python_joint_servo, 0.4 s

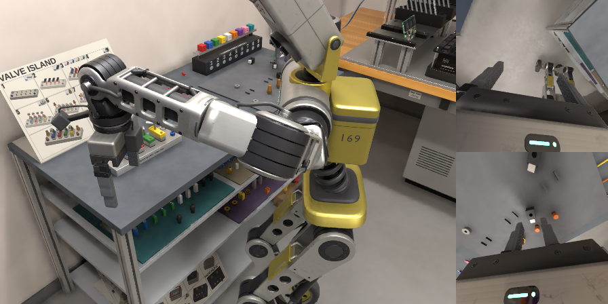R joints 86 110 -92 56 -86 87 4, 122 -753 94, 0 1 -100, -85 -52 0, 35. L joints -14 124 28 95 124 -97 20, 384 383 317, 0 0 -100, 0 -100 0, 110. Torso joints 381. Base. Camera 103 933 805, 12 -80 -59, -99 -15 1
right.servo_j([1.502, 1.911, -1.600, 0.970, -1.495, 1.510, 0.077])
right.gripper.move(0.035)
left.servo_j([-0.252, 2.168, 0.496, 1.652, 2.165, -1.688, 0.344])
left.gripper.move(0.110)
torso.move(0.381)
base.move(0.000, 0.000, 0.000)

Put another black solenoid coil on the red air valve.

right.servo_j([1.503, 1.909, -1.626, 0.977, -1.486, 1.486, 0.080])
